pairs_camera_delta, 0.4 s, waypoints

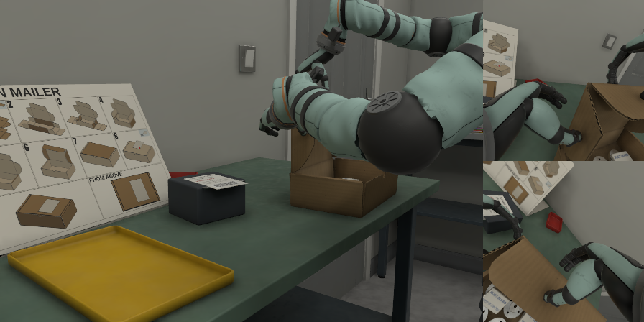R 162 -141 1046, 12 99 10, -82 5 57, 48, tips 13 8 105, 18 69 105, 4 69 105. L 102 -65 968, 49 36 79, 82 10 -56, 51, tips 11 -9 104, 18 -73 105, 4 -73 105. Base. Camera 276, 0 -98 -18

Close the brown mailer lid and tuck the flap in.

R: position x=-1 y=+1 z=+2 rotation rx=+0.0 ry=+0.1 rz=+0.3 grip=-5 thumb thumb_x=+1 thumb_y=+5 thumb_z=-1 index index_x=+0 index_y=+0 index_z=+0 middle middle_x=+0 middle_y=+0 middle_z=+0 | L: position x=+25 y=-7 z=+41 rotation rx=+0.0 ry=+0.1 rz=-0.1 grip=+6 thumb thumb_x=+3 thumb_y=+6 thumb_z=+0 index index_x=+0 index_y=+0 index_z=+0 middle middle_x=+0 middle_y=+0 middle_z=+0 | base forward=+0 left=+0 turn_left=+0.0
